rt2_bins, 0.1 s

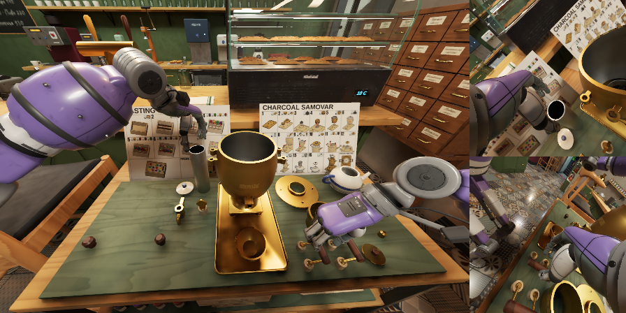R 337 -252 93, 0 0 -100, 9 100 0, 35, tips 15 22 124, 24 72 125, 6 72 125, -10 40 66. L 619 52 230, 0 0 -100, -88 47 0, 69, tips 15 -5 124, 23 -89 125, 7 -89 125, -10 -40 66. Base. Head -8 37. Camera 196 -12 478, 79 -11 -60, -14 -99 0

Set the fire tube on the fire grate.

0 128 128 128 128 128 128 161 128 128 128 128 128 128 128 128 128 128 128 128 128 128 124 128 128 128 73 128 128 128 128 128 128 128 128 128 128 128 128 128 128 128 128 128
